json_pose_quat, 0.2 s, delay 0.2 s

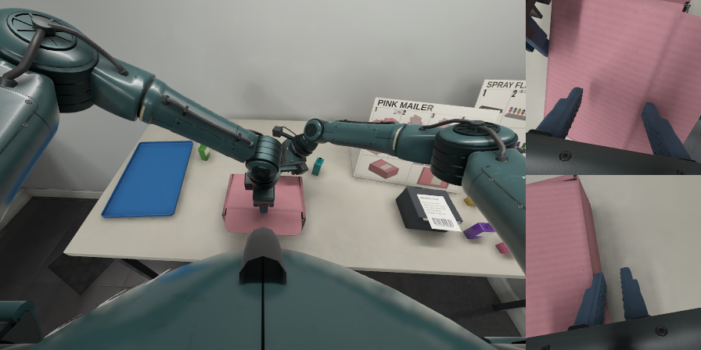R 561 -37 75, 5 55 -84, 100 -4 3, 18. L 424 -3 125, 24 0 -97, -97 2 -24, 70. Base. Head 0 50. Camera 106 0 594, 64 0 -77, 0 -100 0
{"right": {"position": [0.561, -0.037, 0.075], "rotation": [0.187, -0.689, -0.666, -0.216], "gripper": 0.018}, "left": {"position": [0.424, -0.003, 0.125], "rotation": [0.083, -0.693, 0.711, -0.085], "gripper": 0.070}, "base": [0.000, 0.000, 0.000], "head": [0.000, 0.872]}

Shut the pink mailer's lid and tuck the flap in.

{"left": {"position": [0.442, -0.004, 0.129], "rotation": [0.035, -0.696, 0.717, -0.038]}, "head": [0.002, 0.872]}
